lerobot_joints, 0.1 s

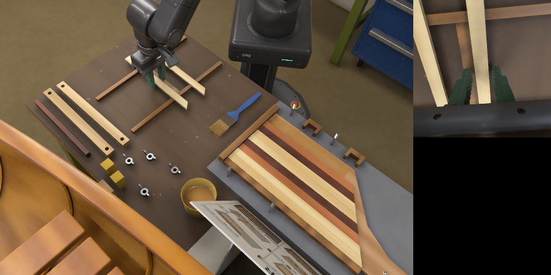R joints 38 39 99 0 42 -92, 364 -317 25, 0 0 -100, 81 -59 0, 28. Torso joints 447. Base. Camera 1040 -97 846, -52 -6 -85, -14 99 2
{"j1.pos": 37.6, "j2.pos": 39.3, "j3.pos": 99.3, "j4.pos": 0.1, "j5.pos": 41.7, "j6.pos": -91.8, "grip.pos": 25, "t1.pos": 447.4, "forward.pos": 0.0, "left.pos": 0.0, "turn_left.pos": 0.0}

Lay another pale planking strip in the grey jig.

{"j1.pos": 37.6, "j2.pos": 39.3, "j3.pos": 99.2, "j4.pos": 0.1, "j5.pos": 41.8, "j6.pos": -91.8, "grip.pos": 0, "t1.pos": 447.4, "forward.pos": -0.1, "left.pos": -0.1, "turn_left.pos": 0.0}
